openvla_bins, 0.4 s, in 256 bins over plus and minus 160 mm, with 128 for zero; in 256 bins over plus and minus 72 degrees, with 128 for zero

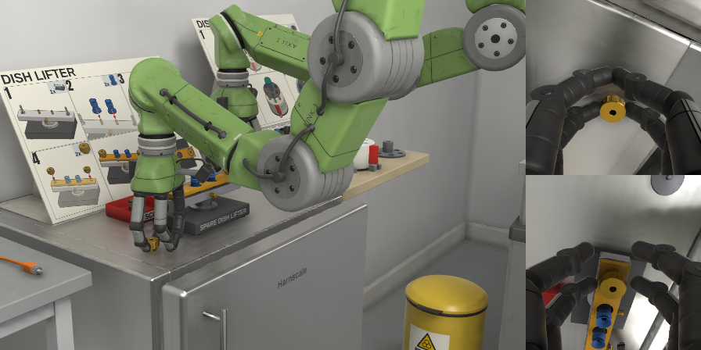R -57 -22 1324, 0 96 27, 91 11 -39, 32, tips 18 -24 147, 18 24 146, -18 24 146, -18 -24 147. L -166 109 1121, 0 96 27, -30 26 -92, 0, tips 18 4 145, 18 -6 146, -18 -17 146, -18 17 146. Base. Camera 422, 1 -96 -27

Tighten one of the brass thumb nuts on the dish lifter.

116 128 127 128 46 105 65 128 128 128 128 128 128 128 128 128 128 128 128 128 128 128 128 128 128 0 128 128 128 128 128 128 128 128 128 128 128 128 128 128 128
